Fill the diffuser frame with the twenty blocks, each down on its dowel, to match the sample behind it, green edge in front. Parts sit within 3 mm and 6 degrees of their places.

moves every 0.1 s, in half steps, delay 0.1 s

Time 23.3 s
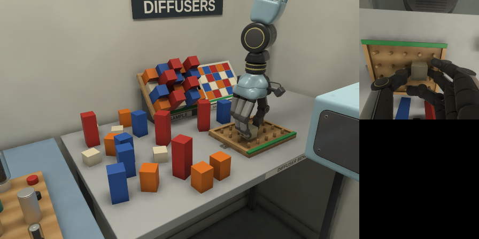C524 R553590446499600501416500445035t500470679i530536678m500529682r470483649e580411420

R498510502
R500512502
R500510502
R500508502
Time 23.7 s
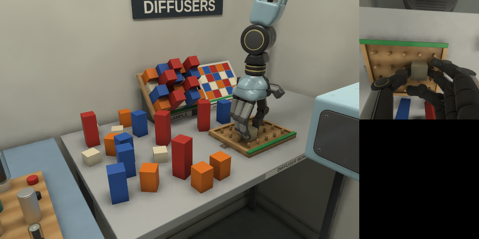C524 R553592447499600501416500446035t500470679i530536678m500528682r470483649e579413421

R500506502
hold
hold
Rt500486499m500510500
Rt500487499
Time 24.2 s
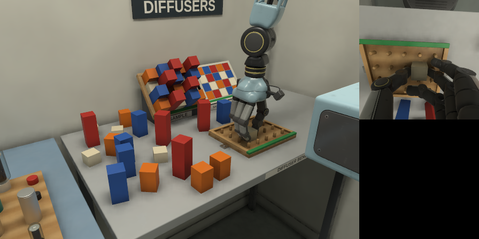C524 R553593447499600501416500446036t500470679i530536678m500529682r470483649e579413422

Rt500487499m500510500
Rt500483500m500513501
Rt500479501m500513502
Rt500475502
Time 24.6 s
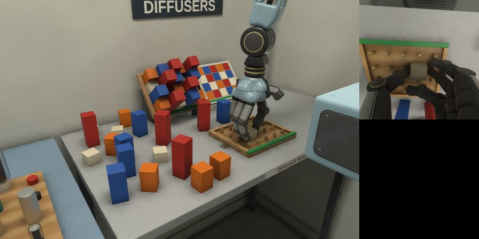C524 R552593447499600501416499445044t500465676i530536678m500533681r470483649e579413422

Rt500474502
Rt500474501
Rt500474501m500512502
hold
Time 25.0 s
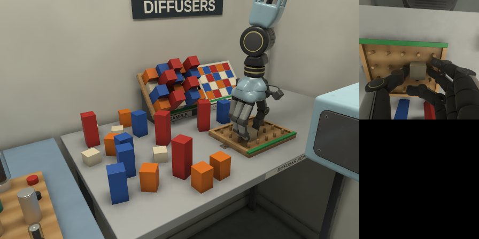C524 R552593447499600501416500445054t500456678i530536678m500533682r470483649e579413422

Rt500505500m500500501
Rm500498501
Rm500498502
R500494500
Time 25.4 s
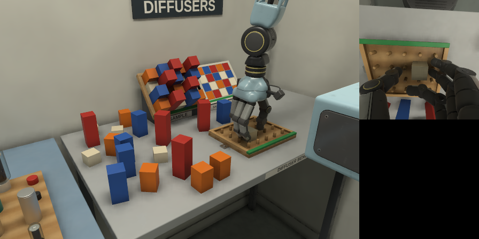C524 R553593447499600501416499445059t500450678i530536678m500533682r470483649e579413422

R500484500m500503501
R496472498500506498500m500504500
R488466495502514498500t500504499m500506498
R471470490502522498500t500505498m500506498
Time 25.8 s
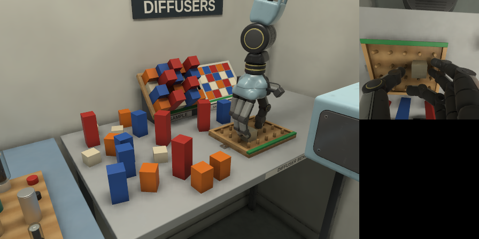C524 R552589447499600501415500448059t500453678i530536678m500535683r470483649e579410418

R455478484502528498500t500505498m500506498
R447486480502532498500m500504498
R445488480502536500500m500501498
R447488482502538500500t500501500m500499498
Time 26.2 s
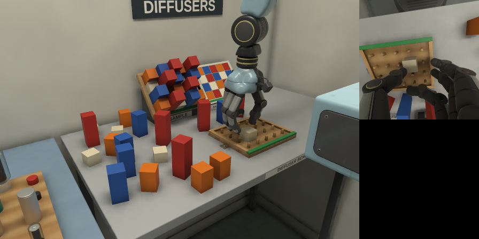C524 R543585444501600503406502466059t500458676i530536678m500541680r470483649e569406412

R449488484502538498500m500497498
R451488484502536498500
R451490482502536498500m500499499
R455490484502538498500
